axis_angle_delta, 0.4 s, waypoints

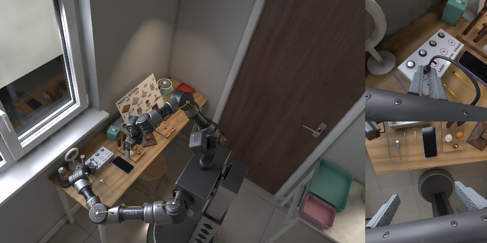R 454 53 355, 0 0 -100, 0 -100 0, 110. L 701 159 94, 31 -67 -68, -91 -42 0, 12. Base. Camera -43 867 1744, 19 -63 -76, -88 -46 15

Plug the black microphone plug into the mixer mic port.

right position: 0.0 0.0 0.0
left position: 0.0 0.0 -0.2; gripper: 0.0
base: 0.0 0.0 0.0
